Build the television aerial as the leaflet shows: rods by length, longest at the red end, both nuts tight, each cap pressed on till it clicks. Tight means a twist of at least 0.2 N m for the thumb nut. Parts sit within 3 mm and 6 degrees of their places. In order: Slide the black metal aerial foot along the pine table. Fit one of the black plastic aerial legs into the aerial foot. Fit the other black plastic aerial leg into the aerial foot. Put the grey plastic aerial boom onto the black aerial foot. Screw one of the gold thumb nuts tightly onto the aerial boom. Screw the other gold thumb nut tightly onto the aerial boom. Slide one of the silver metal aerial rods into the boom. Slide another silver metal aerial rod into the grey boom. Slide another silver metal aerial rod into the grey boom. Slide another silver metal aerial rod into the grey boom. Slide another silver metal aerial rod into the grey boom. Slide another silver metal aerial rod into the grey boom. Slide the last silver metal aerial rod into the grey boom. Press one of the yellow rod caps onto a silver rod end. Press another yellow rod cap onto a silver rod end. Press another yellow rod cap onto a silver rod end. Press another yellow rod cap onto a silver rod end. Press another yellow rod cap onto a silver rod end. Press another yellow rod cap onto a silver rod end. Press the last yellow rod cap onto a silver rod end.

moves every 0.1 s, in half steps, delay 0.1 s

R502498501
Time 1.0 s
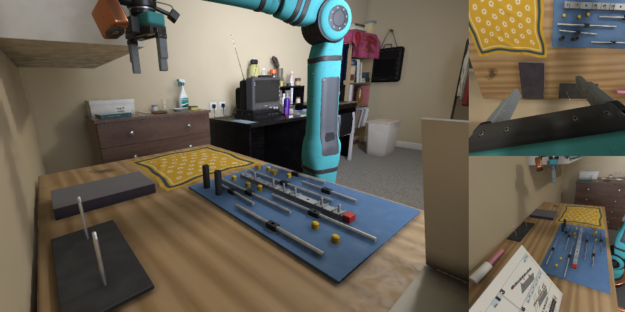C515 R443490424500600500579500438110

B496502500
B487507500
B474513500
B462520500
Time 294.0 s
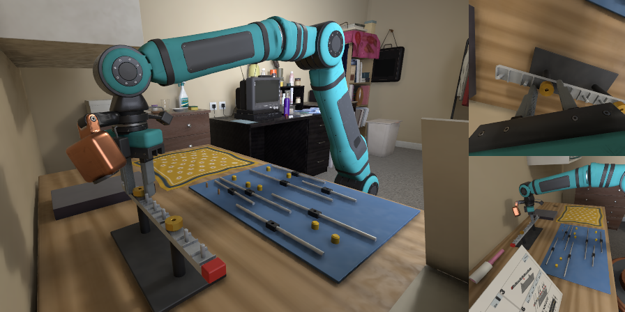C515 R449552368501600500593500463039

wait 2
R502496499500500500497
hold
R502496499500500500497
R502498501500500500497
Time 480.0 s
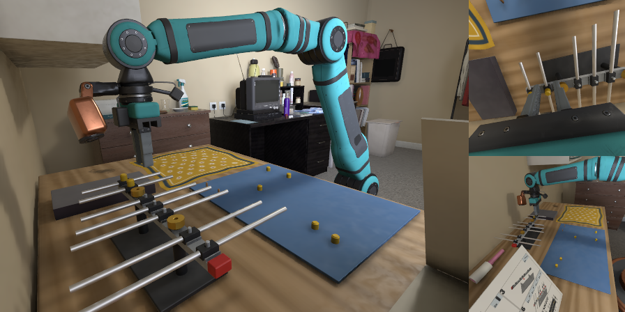C515 R451539381500600500566500425026

R623510570
R623510570
R623510570
R621510573
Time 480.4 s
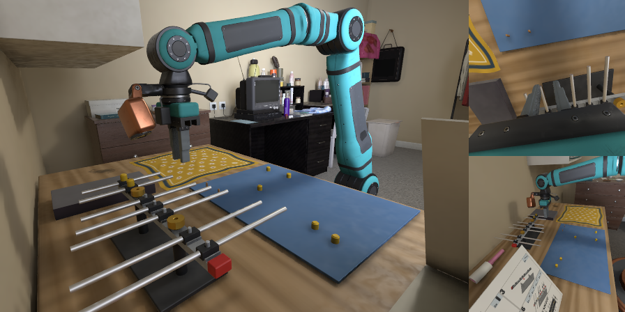C515 R468541391500600500566500425026

R619512573
R619514573
R617516574
R619518571
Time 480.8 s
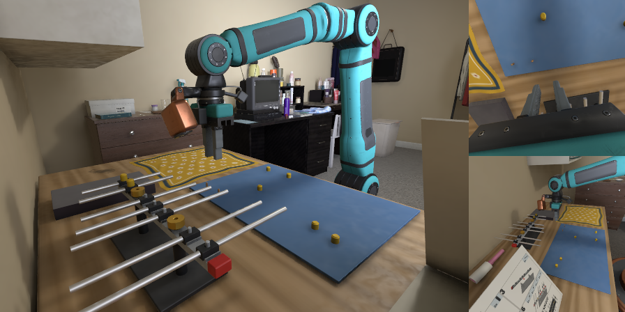C515 R486543402500600500566500425026

R616524570
R608546562
R596570555
R576588544
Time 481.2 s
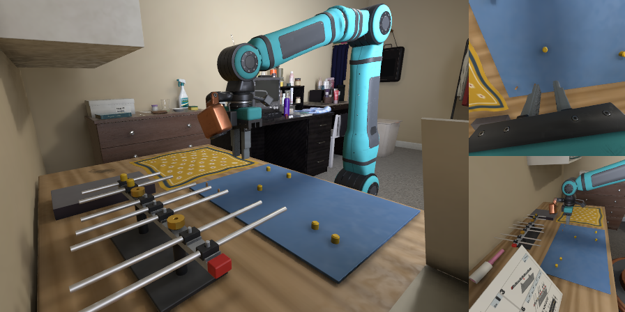C515 R503547412500600500566500425026

R557592534
R537576523
R525556516
R515532508
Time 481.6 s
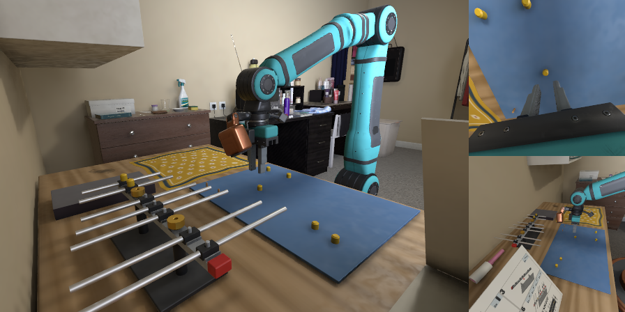C515 R513560418500600500566500425026

hold
hold
hold
R502500501
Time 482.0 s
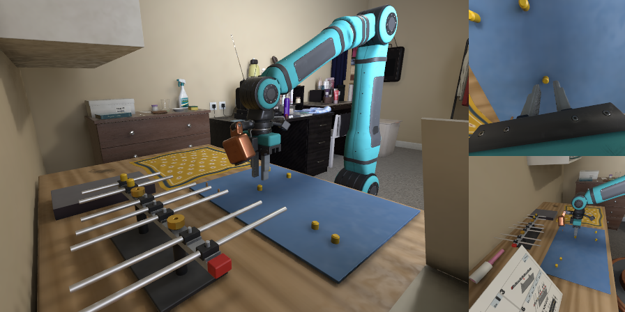C515 R515564419500600500566500425026

hold
hold
R501504502
R501514502
R499530504
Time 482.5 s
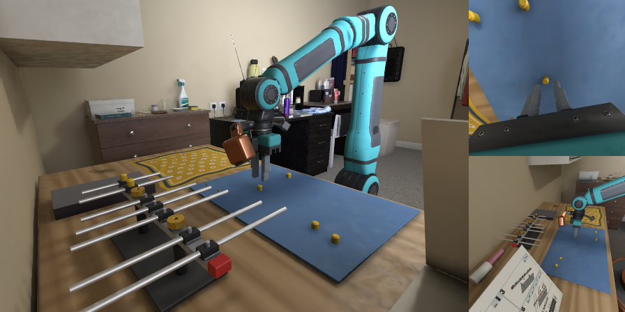C515 R515565419500600500566500425026

R499544504
R500544506
R499538504
hold
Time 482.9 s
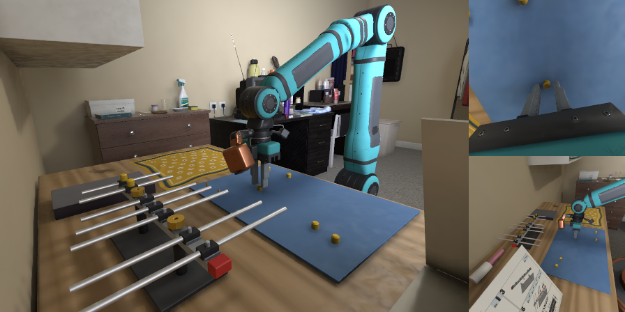C515 R514571419500600501566500425026

hold
hold
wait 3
R502498501500500500474
hold
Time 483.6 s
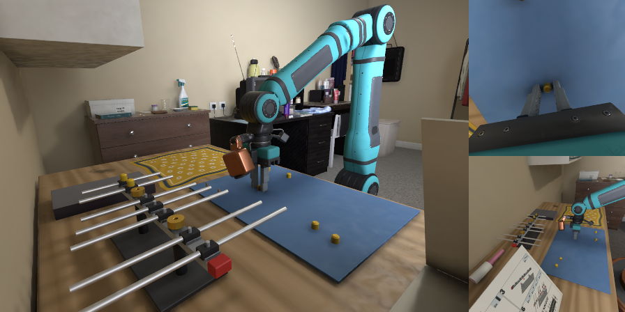C515 R514573420500600500566500425026

hold
hold
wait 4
R502488499
R502474499
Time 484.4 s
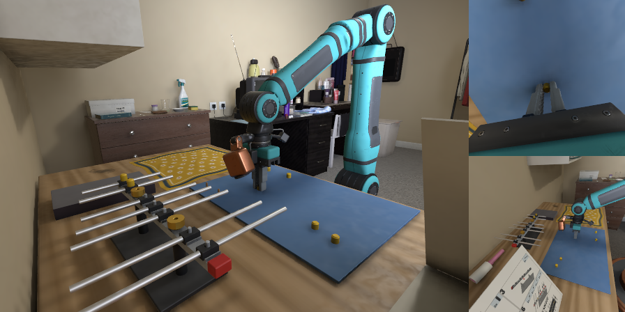C515 R514573420500600501566500425014

R502446501
R502420501
R503392503
R501374504
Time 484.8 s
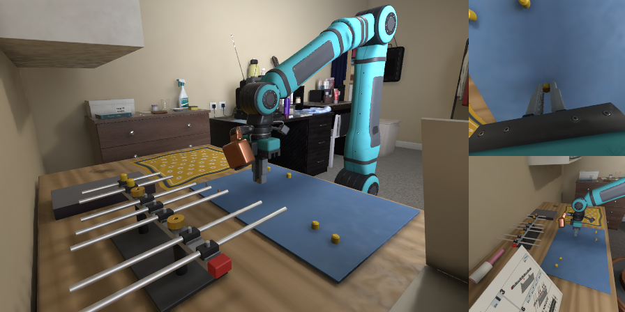C515 R514566420500600500566500425014

R495362497
R486364485
R462388459
R436420432500500500500
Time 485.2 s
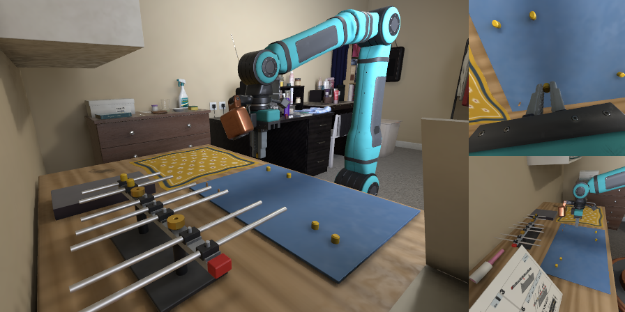C515 R513546419500600500566500425014

R416452411
R405474401
R399486397
R399490397
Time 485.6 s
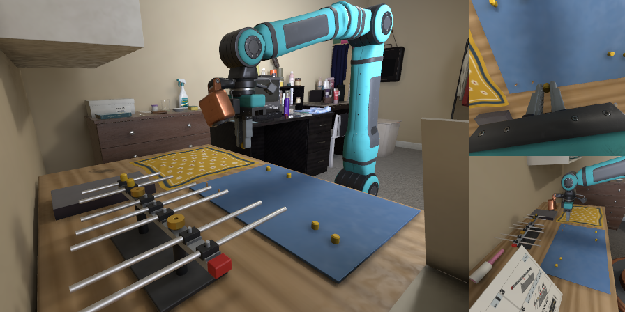C515 R501538406500600501566500425014

R397492395
R396494393
R397496395
R398498397
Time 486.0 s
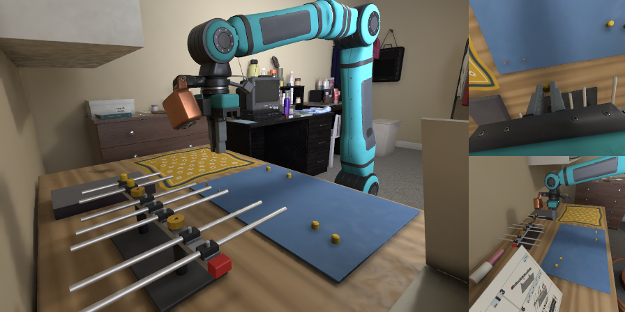C515 R485537391500600501566500425014

R398498397
R396498398
R398498397
R401502401
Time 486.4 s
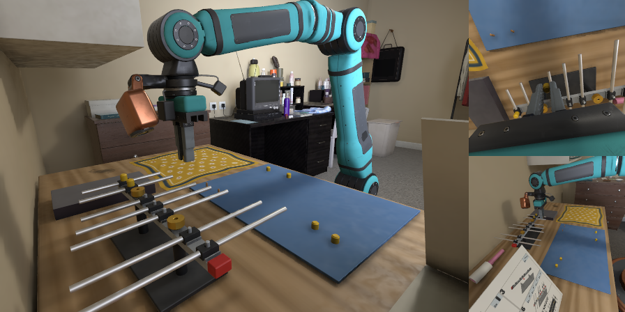C515 R470537375501600501566500425014

R414514411
R431530428
R456540452
R476540473
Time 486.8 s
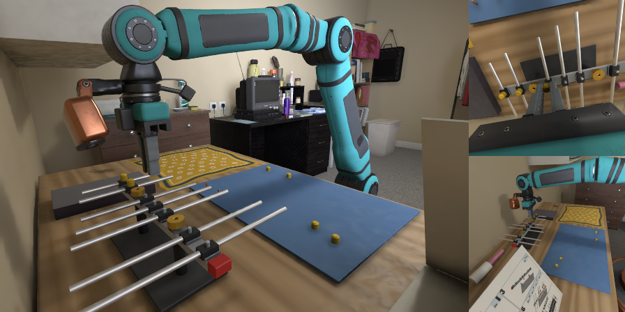C515 R456540362501600501566500425014

hold
R499514496
hold
hold
